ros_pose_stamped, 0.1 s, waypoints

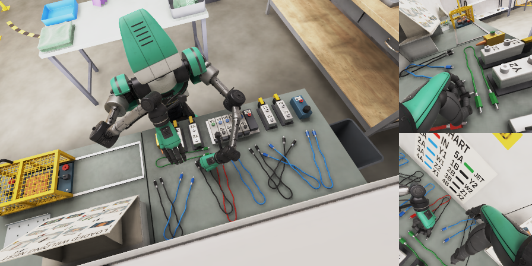R 549 -58 290, 0 0 -100, 100 0 0, 96, tips 15 -12 123, 21 106 124, 4 106 125, -13 107 122, -28 104 102. L 550 42 9, -34 1 -94, 3 100 0, 1, tips 18 -35 106, 19 -58 108, 7 -44 64, -10 -41 57, -21 -41 52. Base. Camera 883 -40 992, -45 11 -89, 41 91 -9
right_pose: {position: {x: 0.5490, y: -0.0582, z: 0.2900}, orientation: {x: -0.707, y: -0.707, z: 0.000, w: 0.000}}
right_gripper: {position: 0.0960}
right_thumb: {thumb_x: 0.0149, thumb_y: -0.0120, thumb_z: 0.1231}
right_index: {index_x: 0.0211, index_y: 0.1056, index_z: 0.1242}
right_middle: {middle_x: 0.0039, middle_y: 0.1062, middle_z: 0.1253}
right_ring: {ring_x: -0.0125, ring_y: 0.1067, ring_z: 0.1216}
right_little: {little_x: -0.0282, little_y: 0.1043, little_z: 0.1022}
left_pose: {position: {x: 0.5504, y: 0.0417, z: 0.0092}, orientation: {x: -0.016, y: -0.985, z: -0.001, w: 0.173}}
left_gripper: {position: 0.0014}
left_thumb: {thumb_x: 0.0181, thumb_y: -0.0345, thumb_z: 0.1058}
left_index: {index_x: 0.0186, index_y: -0.0583, index_z: 0.1077}
left_middle: {middle_x: 0.0066, middle_y: -0.0436, middle_z: 0.0639}
left_ring: {ring_x: -0.0097, ring_y: -0.0413, ring_z: 0.0571}
left_little: {little_x: -0.0214, little_y: -0.0411, little_z: 0.0515}
base: {forward: 0.0000, left: 0.0000, turn_left: 0.000}

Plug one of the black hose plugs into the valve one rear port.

right_pose: {position: {x: 0.5490, y: -0.0577, z: 0.2900}, orientation: {x: -0.707, y: -0.707, z: 0.000, w: 0.000}}
left_pose: {position: {x: 0.5507, y: 0.0420, z: 0.0153}, orientation: {x: -0.016, y: -0.985, z: -0.001, w: 0.173}}
left_gripper: {position: 0.0000}
left_thumb: {thumb_x: 0.0199, thumb_y: -0.0490, thumb_z: 0.0979}
left_index: {index_x: 0.0214, index_y: -0.0446, index_z: 0.0993}
left_middle: {middle_x: 0.0066, middle_y: -0.0444, middle_z: 0.0633}
left_ring: {ring_x: -0.0106, ring_y: -0.0421, ring_z: 0.0565}
left_little: {little_x: -0.0211, little_y: -0.0410, little_z: 0.0515}
